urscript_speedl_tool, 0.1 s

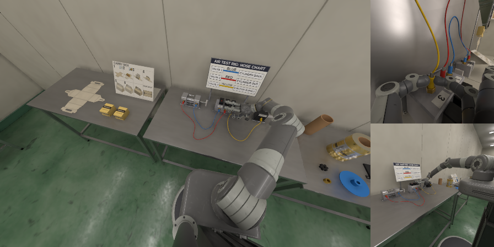R 387 839 666, -73 65 21, -62 -76 16, 6, tips 0 -17 157, 30 123 159, 0 12 159, -30 126 156. Base. Camera 888, 0 83 56, 100 0 0

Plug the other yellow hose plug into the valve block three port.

speedl(in_tool([0.025, -0.005, 0.009, 0.00, 0.00, 0.00]), a=5)
rq_move(255)
set_thumb([0.000, 0.000, 0.000])
set_index([0.000, 0.000, 0.000])
set_middle([0.000, 0.000, 0.000])
set_ring([0.000, 0.000, 0.000])
set_base([0.005, 0.000, 0.00])
